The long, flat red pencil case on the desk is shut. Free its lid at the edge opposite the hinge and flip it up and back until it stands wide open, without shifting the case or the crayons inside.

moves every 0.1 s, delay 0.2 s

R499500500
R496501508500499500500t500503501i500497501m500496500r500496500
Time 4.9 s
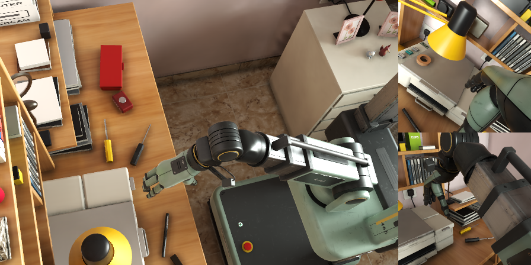C565 R507774335500600500404500471096t515488623i521606624m504606625r487607622e553737349

R491504521499497501500t500507501i500493501m500493500r500493500
R484508538499495502500t500510501i500490501m500490500r500490500
R479511550498493502500t500511500i500490500m500490500r500490500
R476514558498492502500t500510500i500491500m500489500r500490500
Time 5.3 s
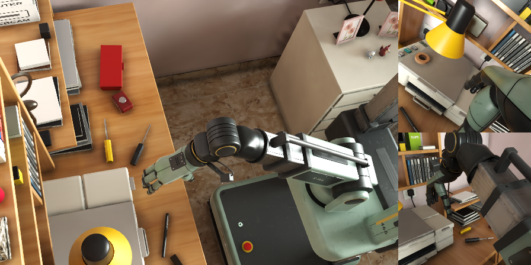C565 R506775339499600499405499469092t515493624i521600626m504601625r488601622e552737351

R474514562498492503500t500504500i500498500m500498500r500494500
R474515563498492503500t500517500i500491500m500494500r500495500
R475515562498492503500t500503500i500498500m500498500r500499500
R475516561498492503500t500505500i500497500m500497500r500499500
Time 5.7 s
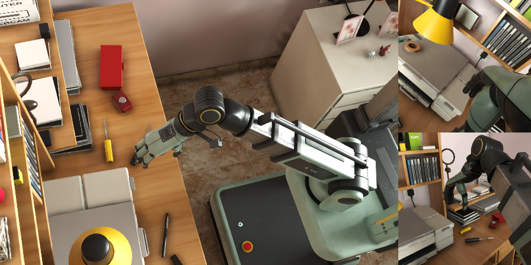C565 R499779356497600497408496462072t515504624i521591626m504591625r488590622e546741369

R474516562498492503500t500494500i500501500m500499500r500499500
R474517562498492503500t500496500
R474518561499492503500
R474519560499492503500
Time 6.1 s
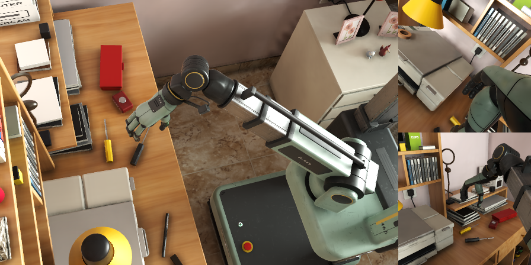C565 R491784377493600493412491453063t515510625i521587626m504588625r488588622e539746390

R474519561498492503500
R474519561498492503500
R475520561498492503500
R475521560499492503500
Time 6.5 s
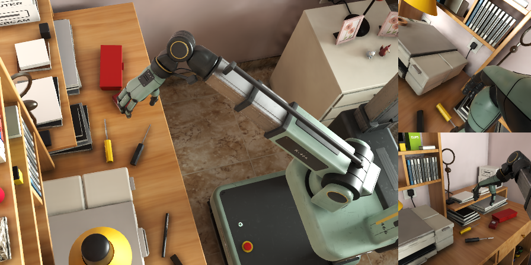C565 R482791402490599490419486444066t515506625i521587626m504588625r488588622e529752411

R475523560498493503500
R474524559498492502500
R475525559498492502500
R475526558499492503500
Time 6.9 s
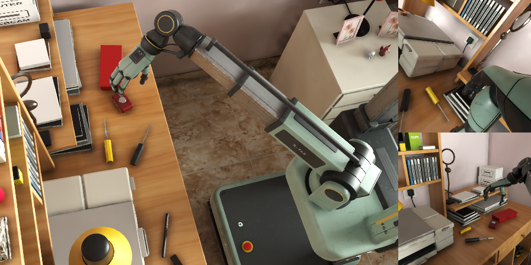C565 R475799423487598486425482436066t515506625i521587626m504588625r488588622e520758433

R476527557498492503500
R476530556498492503500
R476533555498492502500
R478536553499492503500
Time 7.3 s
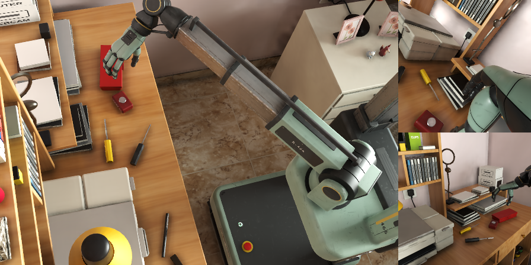C565 R467808443486597483433477430066t515506625i521587626m504588625r488588622e510767455

R480540550498492503500
R483540542499493503500
R486536532499494502500
R491525520499496501500
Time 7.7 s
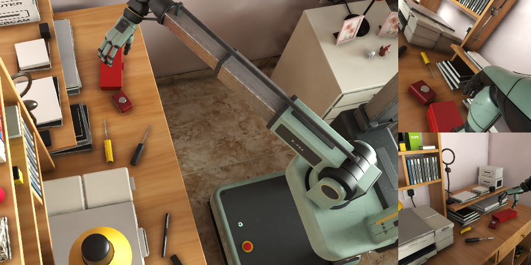C565 R461819460484597479440474425066t515506625i521587626m504588625r488588622e501779476

R496514509
hold
R500500499
hold
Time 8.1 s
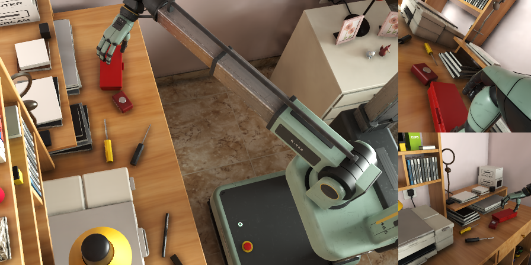C565 R457830469484596477445472422066t515506625i521587626m504588625r488588622e496789487

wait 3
R499498499
hold
hold
R500499499
hold
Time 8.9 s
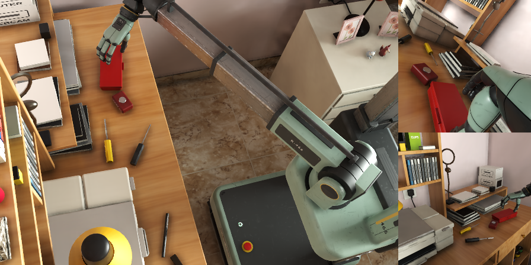C565 R457830469484596477445472422066t515506625i521587626m504588625r488588622e496789487

hold
R501499498500508500500
R502499496501516500500
R503499495501522500500
R504499495500524500500
R503500495500524501500
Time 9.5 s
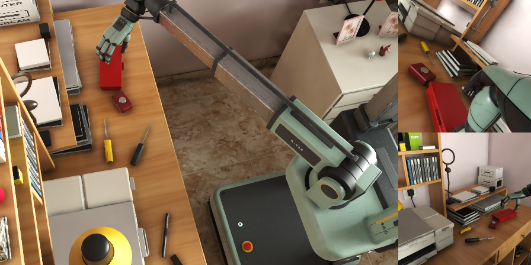C565 R458830468482596478439472426066t515506625i521587626m504588625r488588622e499788484

R503500495500524501500
R503500494501524500500
R503499495500524500500
R504499495501524500500
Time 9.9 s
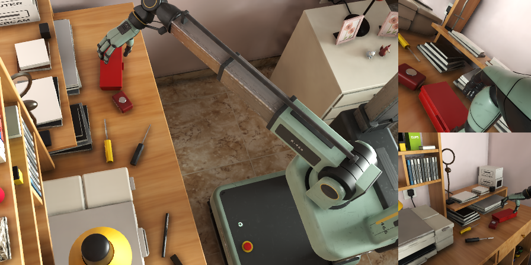C565 R458830467477596484420472446066t515506625i521587626m504588625r488588622e508789475

R503499495500524501500
R503499494501524501500
R503499495501522500500
R502499496501516500500
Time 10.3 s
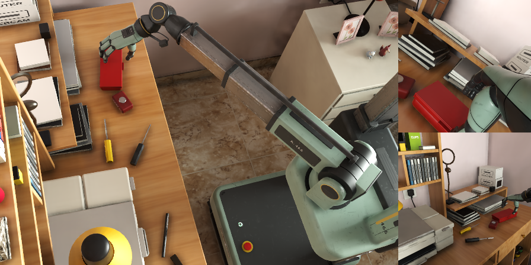C565 R459830465474596491408472472066t515506625i521587626m504588625r488588622e515789464

hold
hold
hold
hold
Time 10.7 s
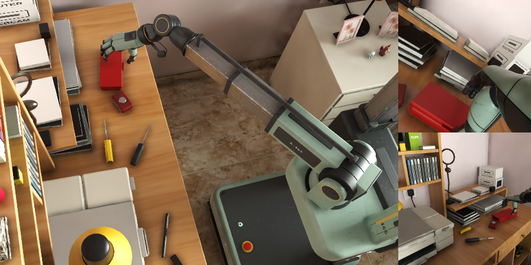C565 R460830464472596497404472491066t515506625i521587626m504588625r488588622e519789456

R498509500
R497518500
R495523499
R495521499
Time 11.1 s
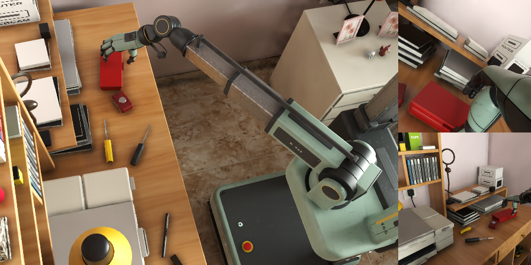C565 R460831464472596498404472491066t515506625i521587626m504588625r488588622e519789455

R494516498
R494513499500500499500
R495512499500500497500
R497512499500500496500
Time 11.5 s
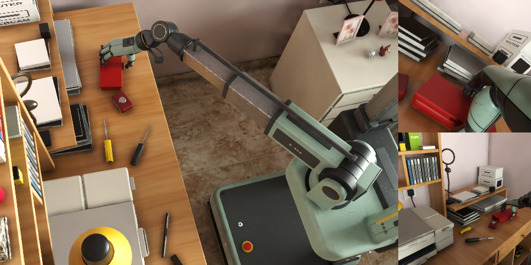C565 R458838464472596498404472491066t515506625i521587626m504588625r488588622e517795456

R499512499
hold
Rm500499502
hold
